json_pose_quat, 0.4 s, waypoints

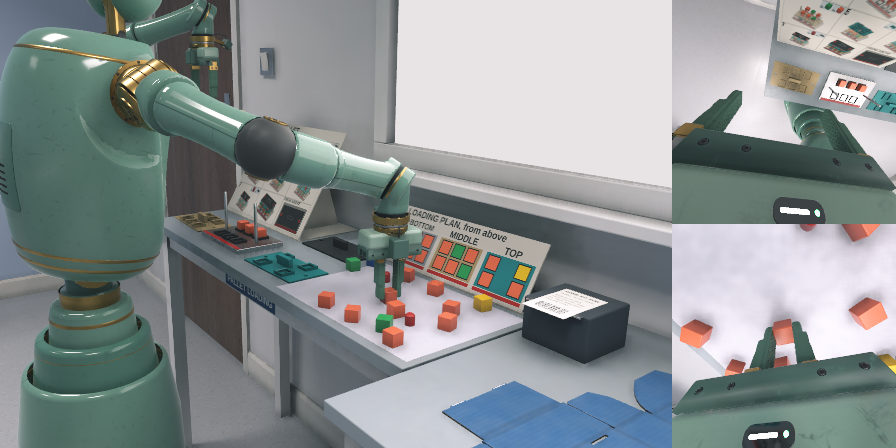R 429 -502 22, 0 1 -100, 98 -21 0, 24. L 424 324 358, 0 0 -100, 0 -100 0, 110. Base. Camera -283 -1366 441, 55 80 -25, 83 -56 0
{"right": {"position": [0.429, -0.502, 0.022], "rotation": [0.005, -0.778, -0.629, -0.004], "gripper": 0.024}, "left": {"position": [0.424, 0.324, 0.358], "rotation": [0.000, 1.000, 0.000, 0.000], "gripper": 0.110}, "base": [0.000, 0.000, 0.000]}

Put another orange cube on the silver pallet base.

{"right": {"position": [0.425, -0.489, 0.066], "gripper": 0.016}}
